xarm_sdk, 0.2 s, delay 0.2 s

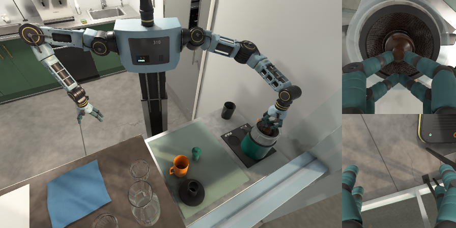R 168 -417 134, 0 0 -100, 0 100 0, 112, tips 19 -66 131, 19 66 131, -19 66 131, -19 -66 131. L 418 623 237, 2 1 -100, -59 -80 -2, 9, tips 19 12 130, 19 -13 130, -19 -5 127, -19 5 127. Base. Camera 916 -1 965, -66 9 -75, 13 99 1
right.set_servo_cartesian([168.5, -417.3, 134.2, 180.0, 0.0, 179.9])
right.set_gripper_position(850)
right.move_thumb(18.6, -65.9, 131.1)
right.move_index(18.6, 65.9, 131.1)
right.move_middle(-18.6, 65.8, 131.2)
right.move_ring(-18.6, -65.8, 131.2)
left.set_servo_cartesian([418.0, 622.6, 237.4, -178.8, -0.5, -36.5])
left.set_gripper_position(72)
left.move_thumb(18.6, 12.2, 129.6)
left.move_index(18.6, -13.4, 129.6)
left.move_middle(-18.6, -4.9, 126.9)
left.move_ring(-18.6, 5.1, 126.9)
base.move(0.0, 0.0, 0.0)

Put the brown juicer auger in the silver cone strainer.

right.set_servo_cartesian([168.7, -417.4, 134.1, 179.9, 0.0, 179.9])
right.move_thumb(18.6, -65.8, 131.2)
right.move_index(18.6, 65.7, 131.2)
right.move_middle(-18.6, 65.7, 131.2)
right.move_ring(-18.6, -65.7, 131.2)
left.set_servo_cartesian([417.1, 622.2, 228.8, -178.7, -0.5, -36.5])
left.set_gripper_position(0)
left.move_thumb(18.6, -6.9, 120.0)
left.move_index(18.6, 17.6, 110.6)
left.move_middle(-18.6, 16.1, 112.9)
left.move_ring(-18.6, -16.9, 112.3)
base.move(0.0, -0.1, 0.0)
